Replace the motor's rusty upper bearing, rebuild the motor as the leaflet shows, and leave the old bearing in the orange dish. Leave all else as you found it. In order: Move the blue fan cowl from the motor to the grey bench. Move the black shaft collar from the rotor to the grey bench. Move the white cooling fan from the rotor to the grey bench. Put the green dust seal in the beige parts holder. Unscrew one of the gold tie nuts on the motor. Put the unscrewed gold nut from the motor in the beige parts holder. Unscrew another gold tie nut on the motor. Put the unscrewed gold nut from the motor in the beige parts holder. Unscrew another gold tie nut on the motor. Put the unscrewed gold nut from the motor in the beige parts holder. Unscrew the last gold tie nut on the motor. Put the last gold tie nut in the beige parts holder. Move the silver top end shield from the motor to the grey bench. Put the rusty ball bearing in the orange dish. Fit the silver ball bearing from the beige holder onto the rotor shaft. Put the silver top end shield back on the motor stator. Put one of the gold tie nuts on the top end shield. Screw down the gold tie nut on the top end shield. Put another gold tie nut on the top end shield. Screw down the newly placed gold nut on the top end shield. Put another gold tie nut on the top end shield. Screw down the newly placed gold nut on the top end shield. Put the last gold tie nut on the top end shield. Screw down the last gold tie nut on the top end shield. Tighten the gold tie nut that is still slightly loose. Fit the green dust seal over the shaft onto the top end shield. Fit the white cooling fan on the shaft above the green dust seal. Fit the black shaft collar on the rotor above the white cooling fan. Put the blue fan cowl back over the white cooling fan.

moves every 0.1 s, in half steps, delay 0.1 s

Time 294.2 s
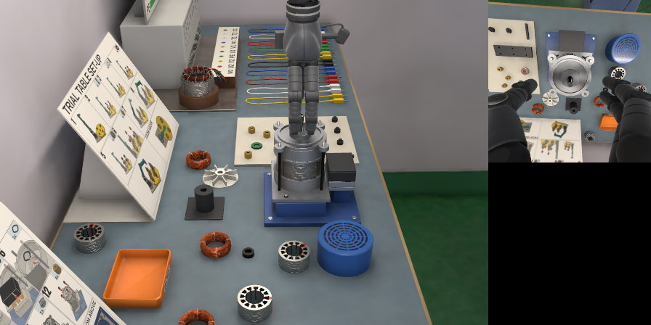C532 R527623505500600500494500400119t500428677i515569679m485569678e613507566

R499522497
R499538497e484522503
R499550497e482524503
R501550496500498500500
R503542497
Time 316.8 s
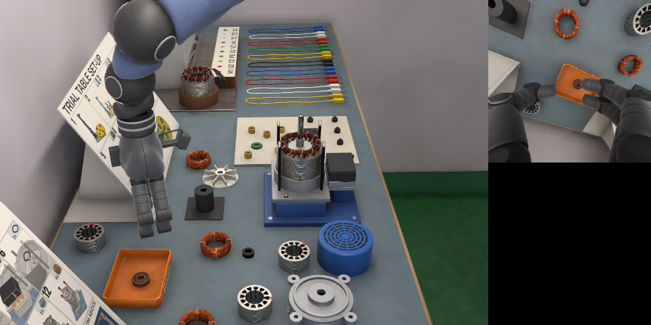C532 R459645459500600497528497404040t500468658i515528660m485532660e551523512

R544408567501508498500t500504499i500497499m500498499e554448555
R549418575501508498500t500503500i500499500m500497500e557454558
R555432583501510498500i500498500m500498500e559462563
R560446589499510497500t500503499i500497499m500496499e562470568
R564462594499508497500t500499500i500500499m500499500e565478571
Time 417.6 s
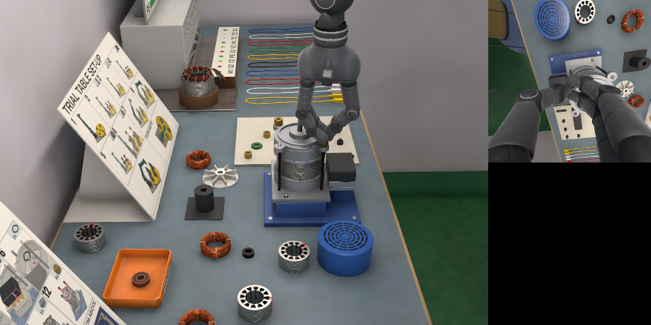C532 R538630494500600500404500527000t500494675i515505677m485505677e609517570

hold
R499498497499494502500e506494500
R499488497500484500500e511472491
R501488498500460500500t500505498i500493498e514464488
R501488496499434502500e513476494
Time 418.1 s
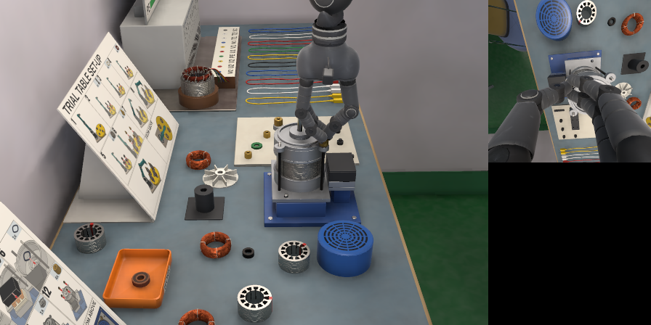C532 R538629494500600500401500511000t500494675i515505677m485505677e610511568

R503492497499418502500t500502499i500498499m500498499e509488499
R503498499500412500500t500501499i500499499m500499499e506494500
R500500500500408500500
R500498500500408500500t500503499i500497499m500497499e504494499
R501496498500408500500t500505498i500496498m500496498
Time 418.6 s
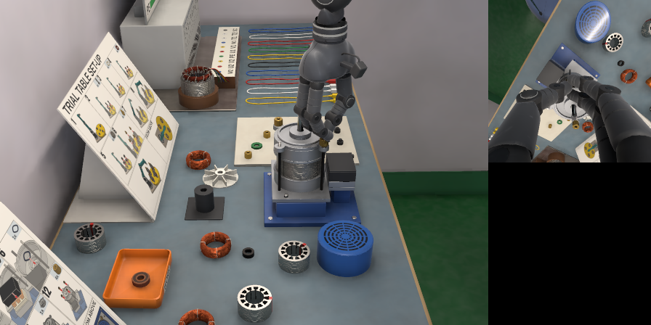C532 R538629495500600500425500433000t500493675i515505678m485505677e612508566

R501496498500410500500t500501500i500499500m500499500e503492497
R499498497500412500500t500500501i500500499
R499498497499410502500i500500499e501512509
R501498498500408500500t500499500i500500499m500499500
R501498498500410500500t500499500i500499500m500499500e501498498
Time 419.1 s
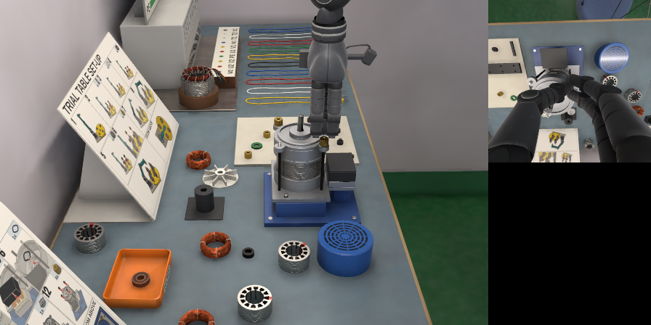C532 R537628495500600500504500400000t500493676i515506677m485506678e612507566

R499498496500410500500
R500496494500408500500t500501500e501492496
R499498496500408500500t500501500
R501498498500408500500t500501500e502490494
R501498496500408500500t500499500
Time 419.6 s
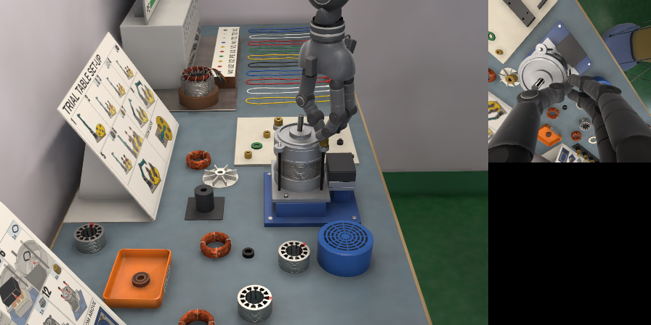C532 R537629495501600500579499439000t500493676i515506678m485506678e611504564

R500496494499408502500e502490494
R501498496500410500500
R501498496500408500500t500501500e502490494
R501498496498408499500t500501500
R501496496500408500500e504490495
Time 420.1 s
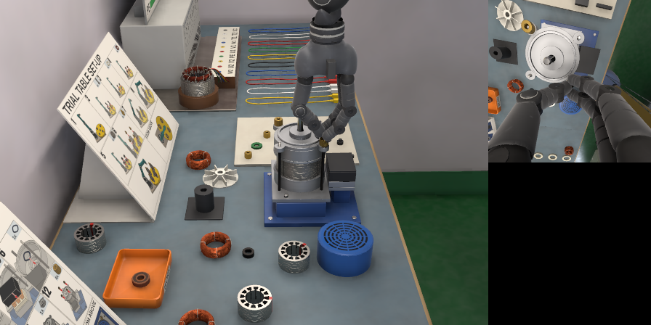C532 R537628494501600500597499524000t500493676i515506678m485506678e611501561

R501496496499408502500t500499500
R502498494500404500500t500499500e502488494
R504498495500404500500t500501500
R503498497500408500500t500501500e504488493
R503498499500408500500
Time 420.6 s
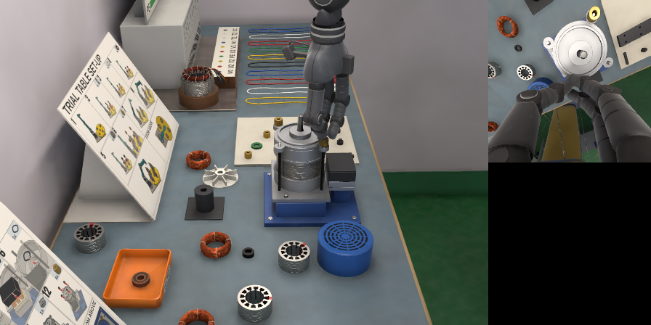C532 R537629494501600501542499591000t500493676i515506678m485506678e612496558

R503496497500408500500e506488496
R503498497498410499500
R503498497498408499500e506490496
R503496497499408502500
R503496497499408502500e506490496
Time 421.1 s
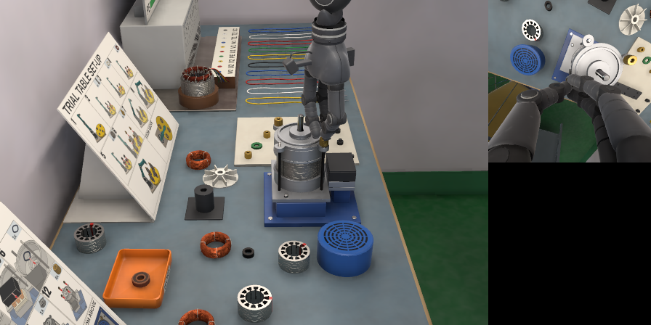C532 R538628494500600500455500589000t500493676i515506678m485506678e613492556

R503498499500410500500
R501504498500436500500
R501512498500474500500e494520513
R501512498500504500500e493526517
R501508498500520500500e493522515
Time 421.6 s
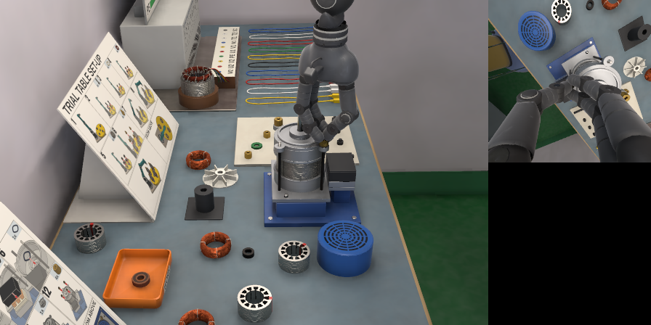C532 R538630494500600500421500562000t500493676i515506678m485506678e613493556

R499510496500546500500t500502499i500498499m500498499e488546530
R499510497502576501500t500503499i500497498m500497498e488556536
R498508499502592501500t500503499i500496498m500496498e492540525
R499508497502596501500t500505498i500495498m500495498e492526512
R499508497502598501500t500506498e493522510
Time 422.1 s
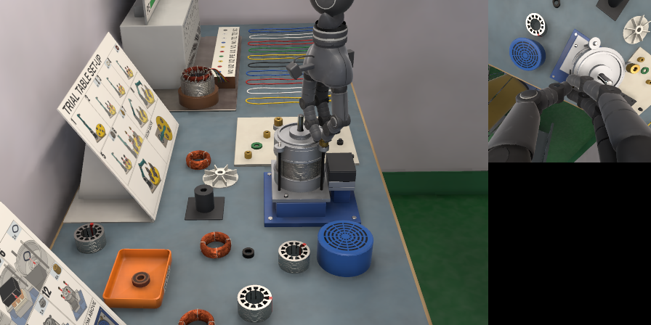C532 R538630493500600500478500597000t500494675i515505677m485505677e611501561

R498508499500596500500e495520509
R498508499500596500500
R500508500503596499500
R500508500503596499500e493520510
R500508500502594501500t500504499e497518510
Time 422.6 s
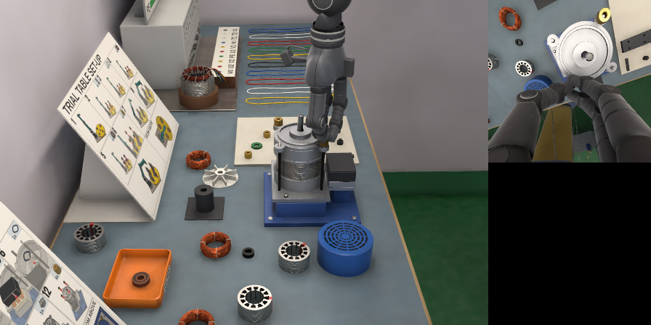C532 R537630493500600500563500578000t500495674i515505677m485505678e610505564

R502508501502596501500e498520512
R502508501501596498500e496520511
R502508501501596498500m500496498e496520511
R502508501503596499500i500496498e496522511
R504508501503594499500e496522511
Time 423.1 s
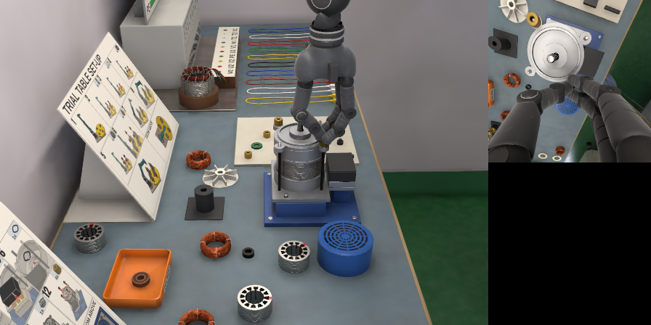C532 R537630494500600500600500500000t500495674i515505677m485505678e610509566

R504508499501594498500e499508504
R504508499501592498500t500504499i500495498m500495498e501502503
R504508499501594498500e500510506
R505508497501596498500e499518510
R505508497500596500500e498522512
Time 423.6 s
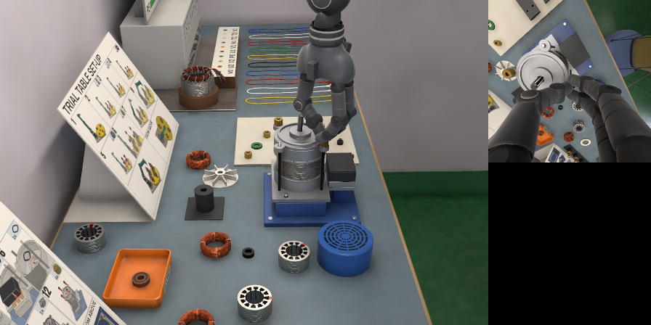C532 R537630495500600499563500422000t500495675i515505677m485505677e611509566

R505508497500596500500e498522512
R506508496501594498500e496522511
R504508495501594498500e497522510
R504508495500596500500e499522510
R504508495500596500500e498522512
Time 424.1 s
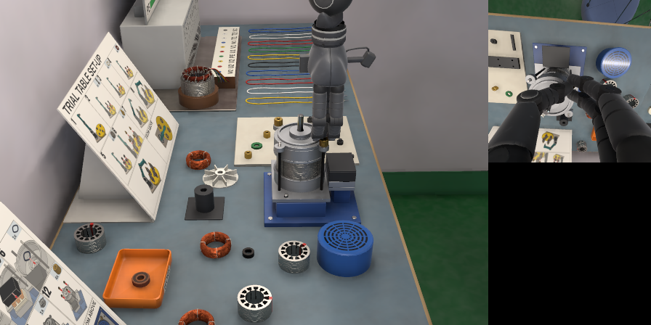C532 R538630495499600500478500403000t500495675i515505677m485505677e611513568

R502508494498596499500e498522512
R502508494498596499500e501520511
R500508494500596500500e499520510
R500508494500596500500e497522510
R500508494500594500500e497520510
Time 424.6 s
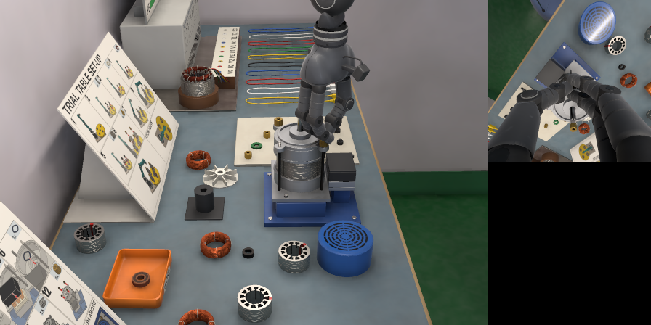C532 R538630494500600500409500457000t500494675i515505677m485505677e610515570

R500508494500596500500m500496498e497520510
R498508493500596500500e499520510
R497508495499576502500e501518509
R499508496501540503500
hold
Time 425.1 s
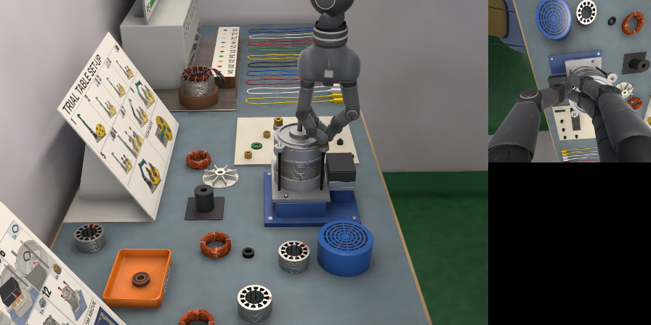C532 R538630494500600500403500526000t500494675i515505677m485505677e609517570

hold
R499508497500502500500
hold
hold
R499496497499494502500e510496503
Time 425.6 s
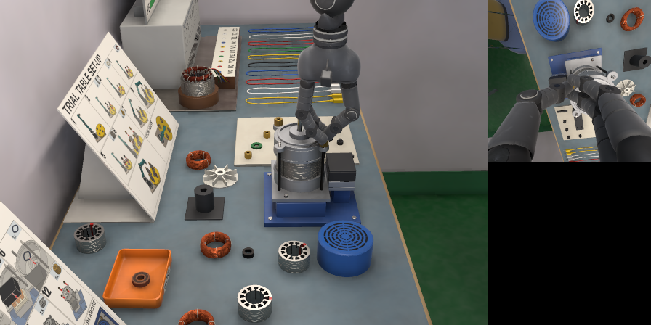C532 R538630494500600500404500527000t500494675i515505677m485505677e609517570

R499488497499484502500e514474494
R501488498499458502500t500502499i500498499m500498499e514464488
R503490497500430500500t500500499i500498500m500499500e513474494
R503494497500418500500t500499500i500501500m500501500e507490498
R500496500500412500500i500500499m500499500
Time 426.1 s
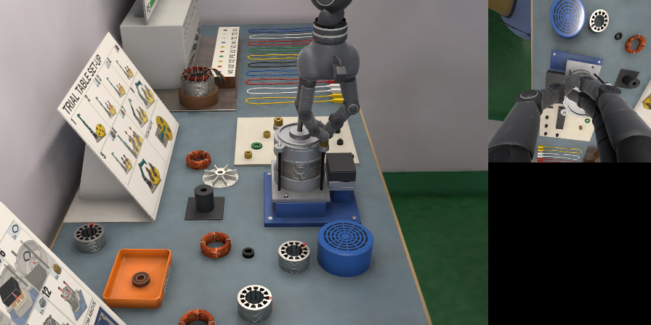C532 R538629494500600500402500479000t500493675i515505678m485505678e611510567

R500498500500410500500t500501500i500500499e506496502
R501498498500410500500i500499500
R501498498500410500500e505492497
R501498498500410500500
R501496498499408502500e506494500
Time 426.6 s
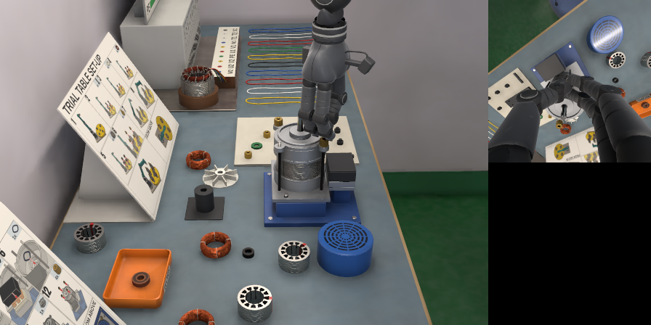C532 R538629495500600500454500411000t500493675i515506678m485506678e612508566

R499498497499410502500e502506507
R499498497500412500500
R499498497500412500500
R499496496500410500500e501494496
R501498496500406500500
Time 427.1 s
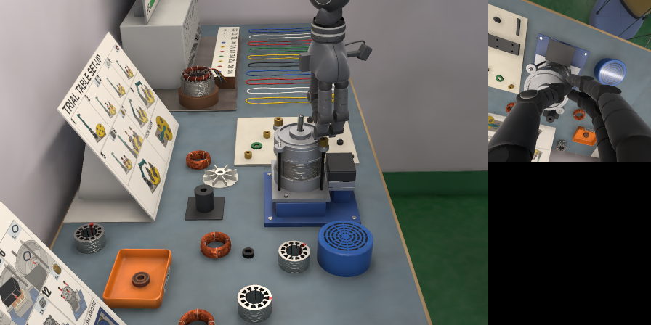C532 R537629495500600499538499407000t500493675i515506678m485506678e612507566

R501498496500406500500e502490494
R501498496500406500500
R499496496500404500500e500490494
R499498496500404500500
R499498496500406500500e500490494
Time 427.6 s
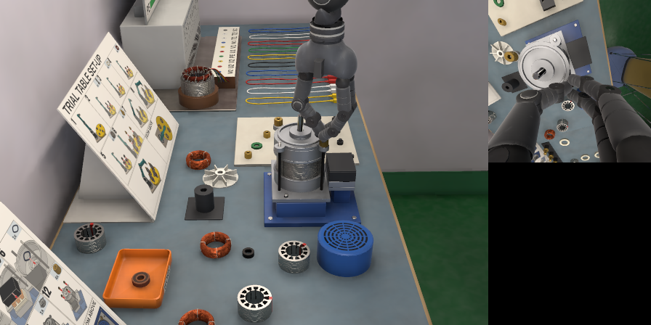C532 R537629494501600500596499474000t500493675i515506678m485506678e611503563

R501498496500406500500
R502496494499406502500e504488495
R502496494499406502500
R503498497500404500500e504490495
R503500497500404500500
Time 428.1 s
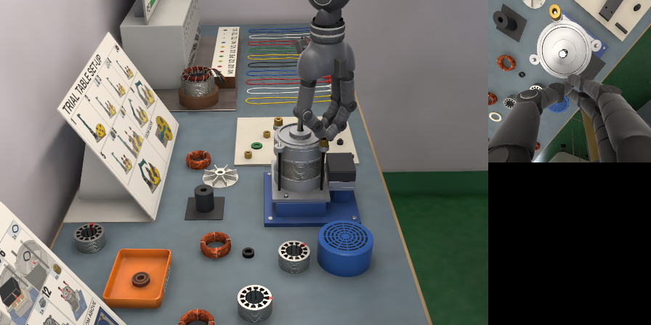C532 R537629494500600500579499561000t500493675i515506678m485506678e611499560

R502498494500406500500e504488493
R503496497500406500500
R503496497500406500500e506488496
R503496497498406499500
R503498497498406499500e504490495
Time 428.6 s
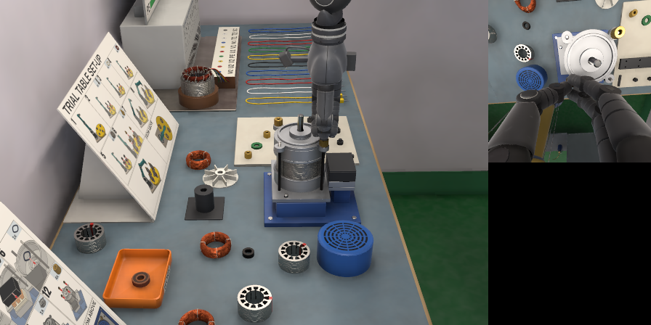C532 R537628493500600500500500600000t500493675i515506678m485506678e612495557

R503498499500404500500
R503496497499404502500
R503502497500424500500
R503510499500462500500
R501514498500496500500e491524514
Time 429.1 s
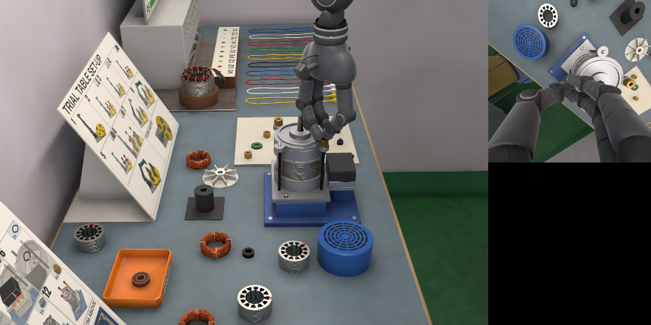C532 R538630494500600500434500575000t500493675i515506678m485506678e612493556

R501510498500516500500
R499508497500538500500t500502500i500497499m500497499
R499508497502568501500t500505499i500495498m500495498
R499508497502590501500e493520510
R498508499500596500500t500504499i500496498m500496498e495518509
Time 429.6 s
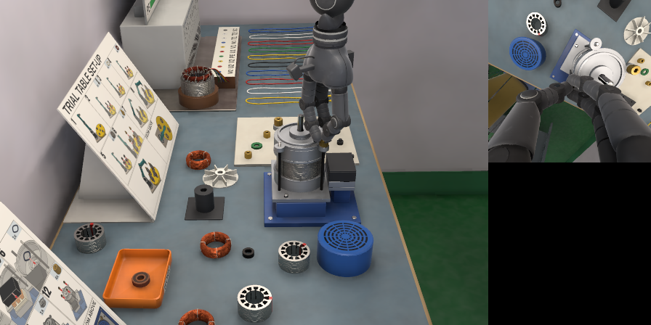C532 R538630493500600500476500597000t500494675i515505678m485505678e611497559

R498508499500596500500t500503499i500497498m500497498e494522511
R500508500502598501500t500502499e494524513
R500508500503598499500t500503499e494522513
R500508500503596499500t500504498i500495498m500496498e494522513
R500508500502596501500e494522513
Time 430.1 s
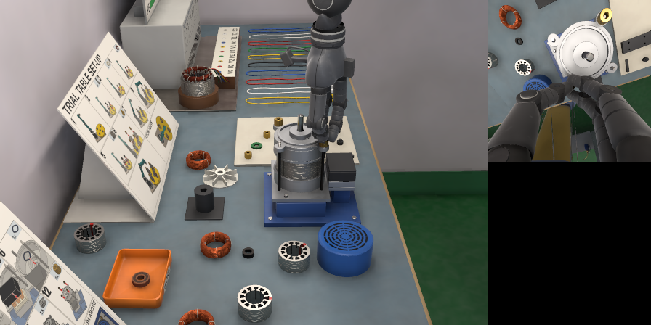C532 R537630493500600500562500579000t500494674i515505677m485505677e610501561

R502508501502596501500i500496499e496520513
R502506501501596498500e496520511
R502506501501598498500
R504506501503598499500t500504499i500495498m500495498e498522514
R504506501503596499500
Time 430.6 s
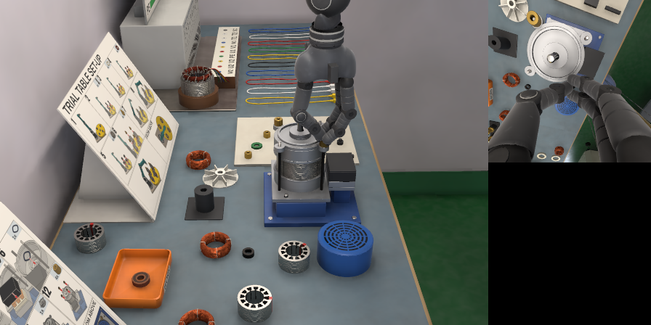C532 R537631494500600500600500499000t500494674i515505677m485505677e610505564

R504506499501596498500e498520512
R504506499500596500500
R504508499501596498500e498520512
R504508499501596498500e497518510
R505506497501598498500e497520510
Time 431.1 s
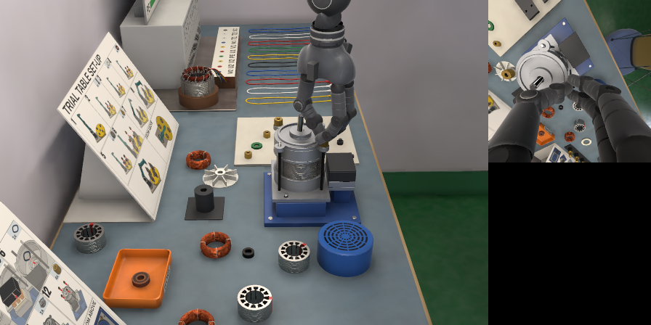C532 R537631495500600499561500421000t500494674i515505677m485505677e611509566

R505506497501596498500
R505508497501596498500e498522512
R504506495500596500500e499518510
R504506495500596500500
R502506494500596500500e497522510
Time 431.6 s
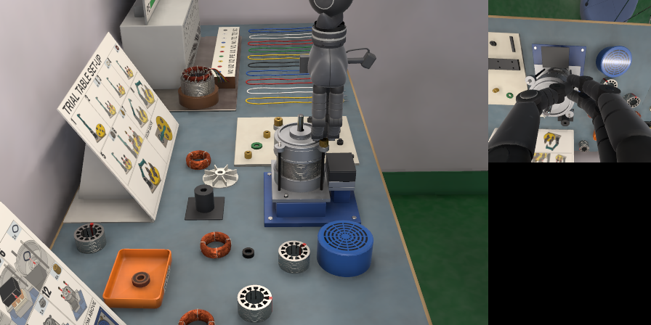C532 R538631495499600500476500403000t500495674i515504677m485505677e611512568

R502508494500598500500
R501506492500596500500e499520510
R502506494498598499500e499518508
R500508494500596500500
R500508494500598500500e497520510
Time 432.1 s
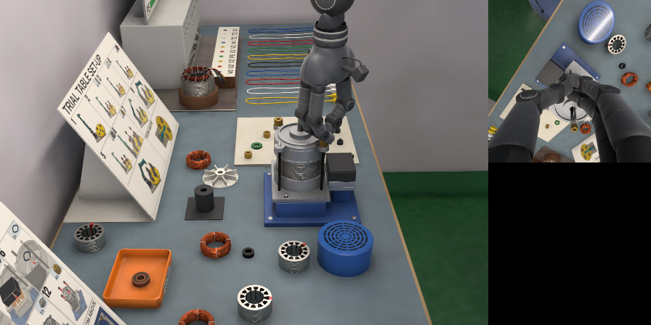C532 R538631494500600500408500460000t500494674i515503677m485505677e610515569

R500508494500598500500i500495499e498518508
R500508494499596502500e499520510
R499508496499570502500e503518511
R499508496500532500500
R499508496500510500500
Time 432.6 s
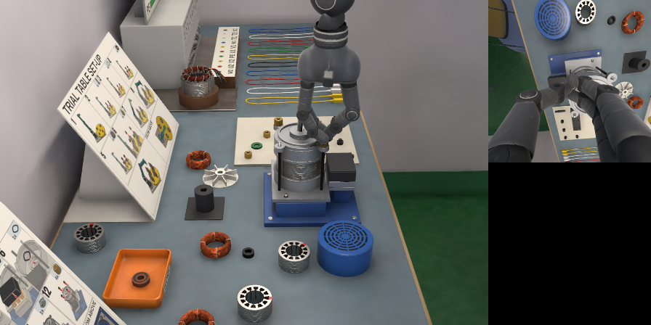C532 R538630494500600500403500526000t500494674i515503677m485505677e609516570

hold
hold
Rt500503500i500498499m500497499
Rt500495501i500506500m500504500
Rt500488502i500513501m500511501
Rt500486503i500514501m500513501
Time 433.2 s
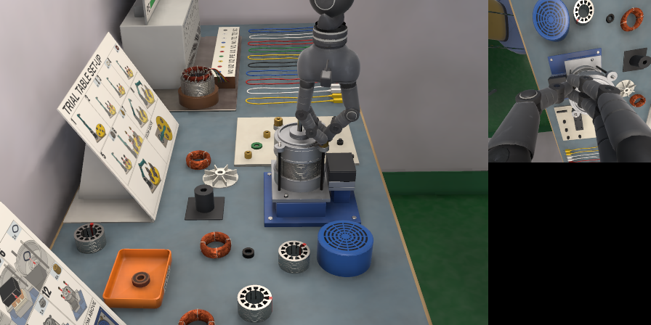C532 R538631494500600500404500527000t500493673i515507677m485509677e609517570

R501506496t500484504i500511501
Rt500483504
Rt500482505
hold
R503494497t500501500
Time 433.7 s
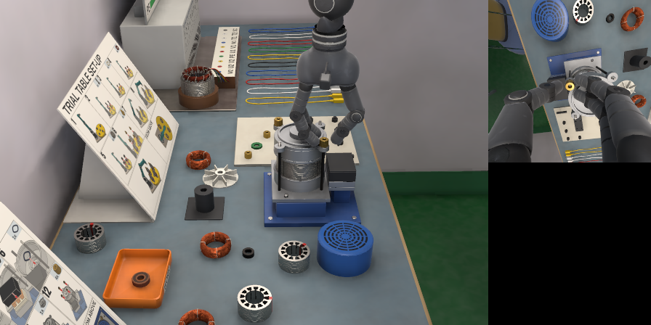C532 R538632494500600500404500527022t500474678i515518678m485518678e609517570

R501488498t500506499e508486496
R501476498e514464488
R501462496e519460487
R497446501500486500500e523464493
R489434513500462500500t500501500e528468497
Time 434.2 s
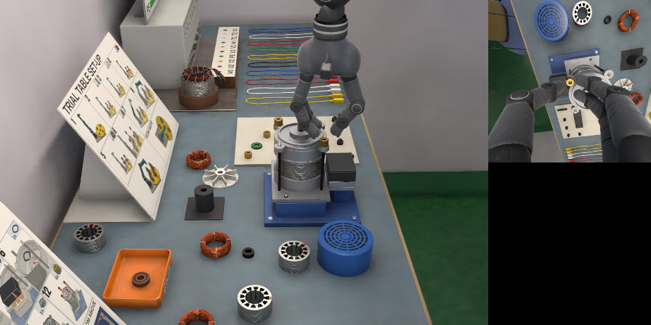C532 R538624494500600500403500523017t500479677i515518678m485519678e613508567

R477446532499444502500e523494507
R461476550499436502500
R452496564500434500500
R451500566502434501500
R449498566501432503500e502502501
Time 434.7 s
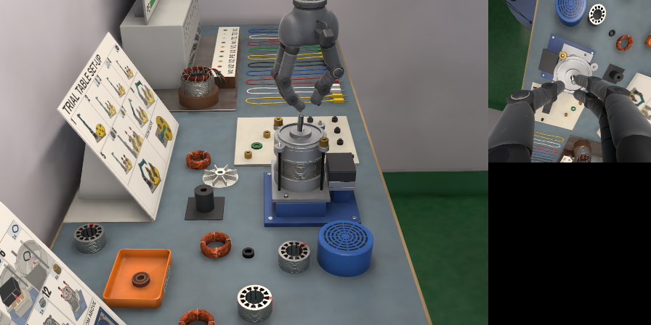C532 R527617509499600499407499464016t500480677i515518678m485519678e616508569

R452500564501430503500e499500497
R454506565501430503500e492504498
R454512565501430503500e488506498
R454522563501426503500e482508496
R459534556501422503500e477512495
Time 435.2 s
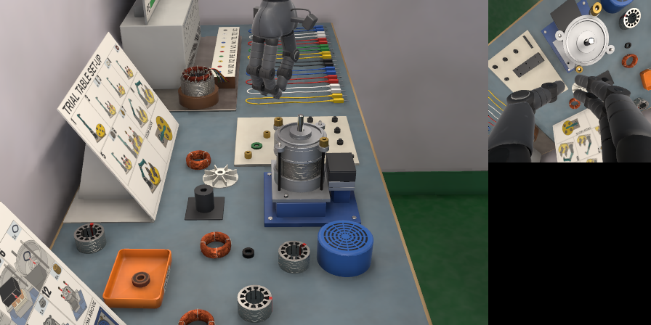C532 R514620528499600497451497413016t500480677i515518678m485519678e614508568

R463546549499420502500e472516495
R468562542499418502500e466522495
R473576540501416503500e462526494
R477590532501414503500e458532493
R481598527499414502500e454538494
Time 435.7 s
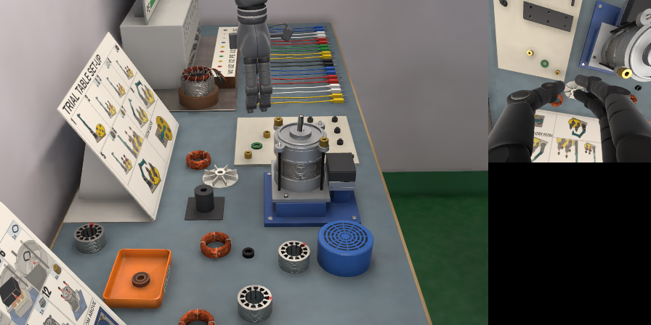C532 R505639541501600497528496404016t500480677i515518678m485519678e604513565

R484596524499418502500e456560505
R485584520499428502500e469588524
R488570517499440502500e478594529
R492554512501454503500e484578522
R494534504501468503500e489558515
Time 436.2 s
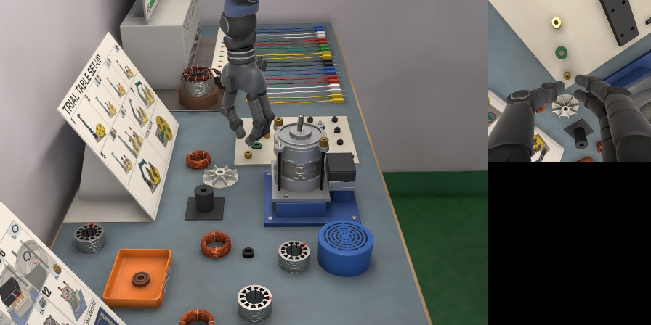C532 R500661547503600497579495439016t500480677i515518678m485519678e597532569

R497520501502480501500e493542510
R498508499502492501500
hold
hold
R503498499500500500500
hold
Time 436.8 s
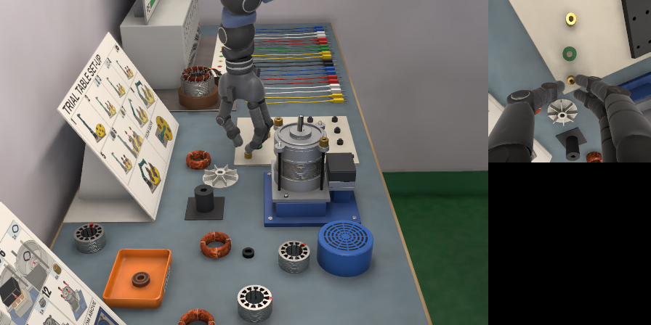C532 R500664548503600498585496447016t500480677i515518678m485519678e596537571

R501496496
hold
hold
hold
hold
R503506499
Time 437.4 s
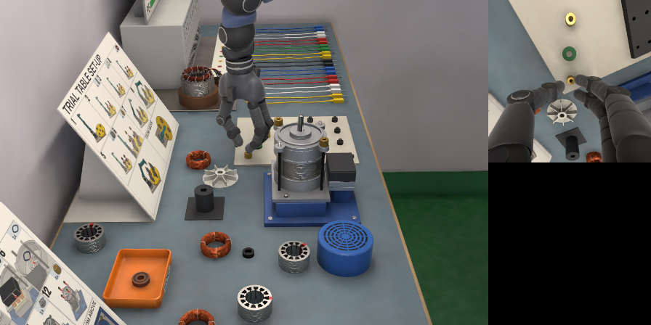C532 R500664548504600498585496447016t500480677i515518678m485519678e596537571

R505516497499498502500
R505522497
R503522499
R501516498
R501510496e496524505
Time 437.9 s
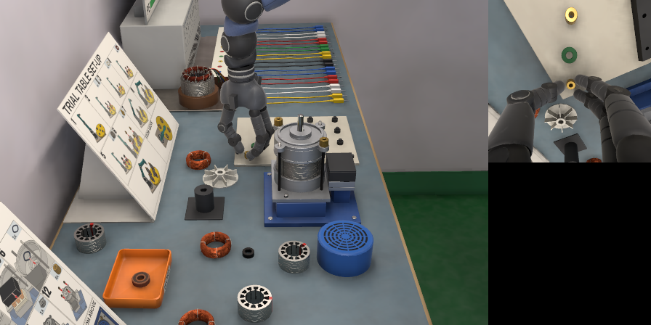C532 R500670548503600497585496448016t500480677i515518678m485519678e596540572

Re498522506
R503502499
R503502499
hold
Rt500503500i500496500m500496500
Rt500504500i500495500m500495500
Ri500495500m500495500
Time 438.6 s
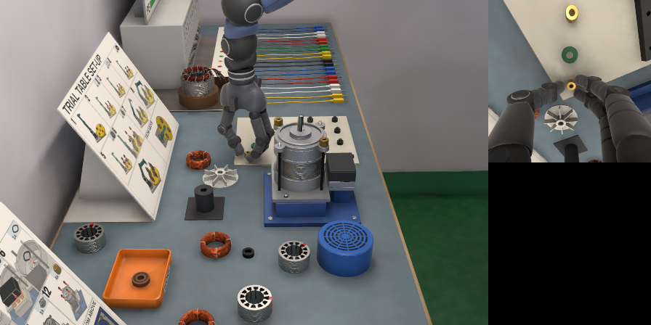C532 R500671548502600498585497448013t500481676i515517678m485517678e596542573

Rt500504501i500494500m500495500
Rt500499501i500499500m500495500
Rt500499500m500495500
Rt500501499i500498499m500499499
Rt500505499i500495499m500498499
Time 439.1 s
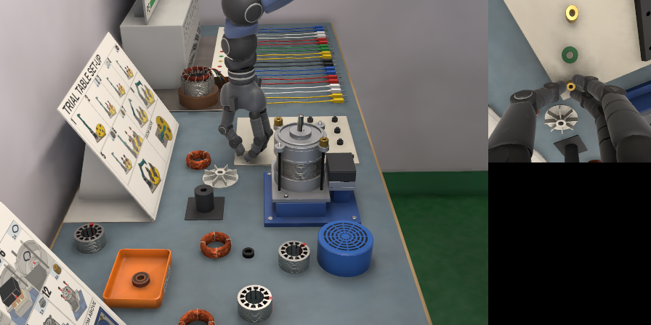C532 R500671548502600498585497448006t500483676i515513679m485510679e596542573

Rt500508498i500493498m500497498
Rt500507498i500495498
R503500497
R503496497i500495498
R503488497
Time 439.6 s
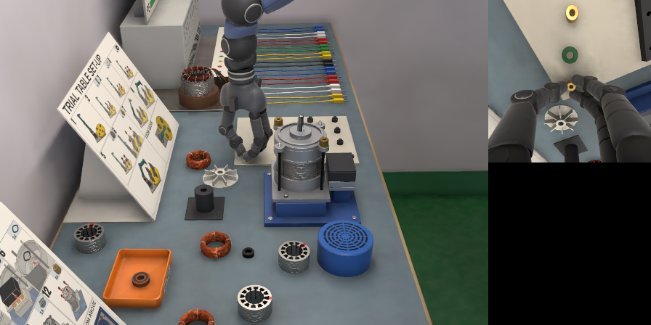C532 R500671548503600498585497448003t500485676i515512678m485510677e596542573

R501478498
R501466496502498501500
R504452489502482501500
R507440477500462500500
R512430464500436500500e500446481
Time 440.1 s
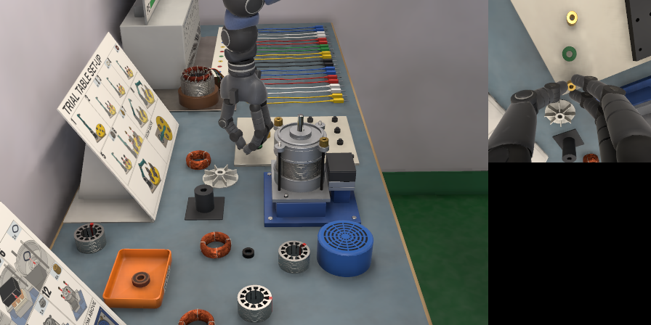C532 R501662547502600498590497457003t500485676i515512678m485510677e598535572

R515426454501414498500e498436474
R515422448501404498500e499432470
R515420446499402497500e503432470
R517420449499402497500e506432468
R517422449499402497500e509434467
